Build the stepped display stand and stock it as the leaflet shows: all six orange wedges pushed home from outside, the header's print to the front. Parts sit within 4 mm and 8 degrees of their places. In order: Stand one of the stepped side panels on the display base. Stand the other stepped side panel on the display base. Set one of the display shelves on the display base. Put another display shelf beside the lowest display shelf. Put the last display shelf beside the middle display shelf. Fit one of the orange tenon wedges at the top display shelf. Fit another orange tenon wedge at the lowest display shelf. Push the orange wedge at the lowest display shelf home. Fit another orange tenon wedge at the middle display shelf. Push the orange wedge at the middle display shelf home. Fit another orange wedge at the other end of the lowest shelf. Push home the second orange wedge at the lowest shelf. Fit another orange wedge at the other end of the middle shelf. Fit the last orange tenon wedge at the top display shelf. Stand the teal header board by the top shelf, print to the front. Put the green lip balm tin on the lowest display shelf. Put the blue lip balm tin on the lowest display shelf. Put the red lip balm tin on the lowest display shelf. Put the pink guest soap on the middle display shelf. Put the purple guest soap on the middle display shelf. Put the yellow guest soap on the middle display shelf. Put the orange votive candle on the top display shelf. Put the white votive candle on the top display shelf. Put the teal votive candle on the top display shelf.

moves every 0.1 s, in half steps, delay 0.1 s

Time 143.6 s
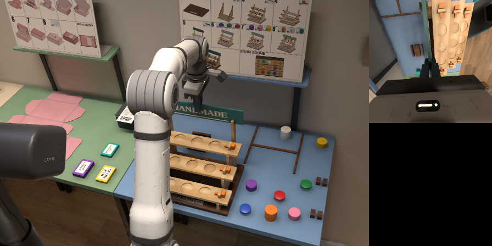C541 R488706502498600502463501407005e468621415

R500512500
R500518500
R500516500
R499514502
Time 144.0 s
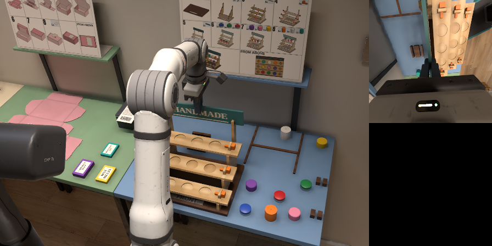C541 R488708502499600502463501407005e468621416

hold
hold
R500502500500500504500
R500496500502500505500
R500488500501500507500
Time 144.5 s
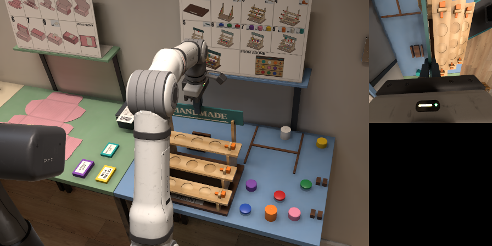C541 R488708502498600501463501407005e468621416

R500484500504500506500
hold
hold
hold
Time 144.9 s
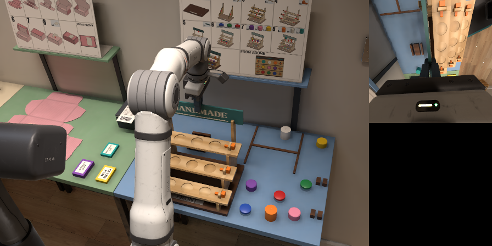C541 R488706502495600503463501407005e469621415

R500506500
R500512500
R500518500
R500516500
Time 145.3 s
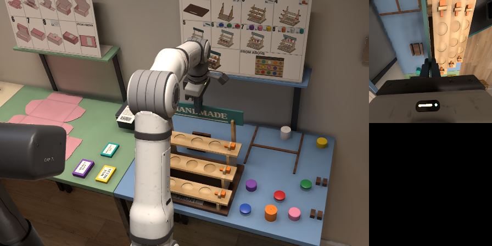C541 R488708502496600503463501407005e469621415

R499514502
hold
hold
R499502502500500504500
R499494502501500507500
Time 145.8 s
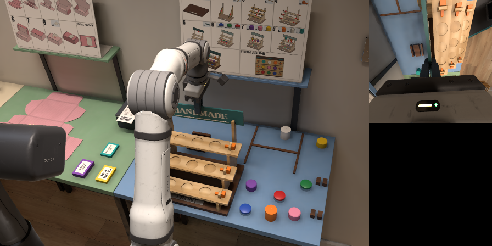C541 R488708502496600503463501407005e469621415

R499488502
R500486500502500505500
R500490500
hold
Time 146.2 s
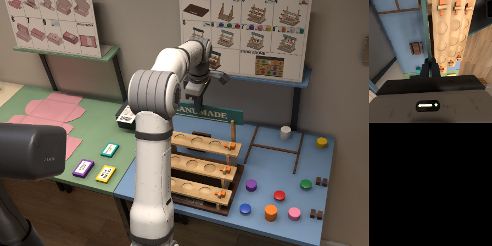C541 R488707502493600503463500407005e469621415

hold
hold
R500506500
R500512500
R500518500
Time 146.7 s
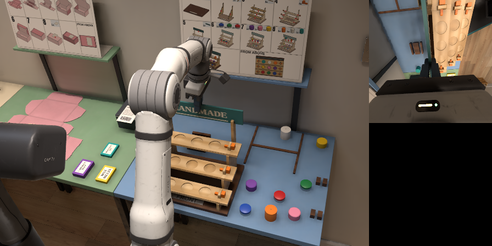C541 R488707502492600503463500407005e469621415

R500516500
R499514502
R500510500
hold
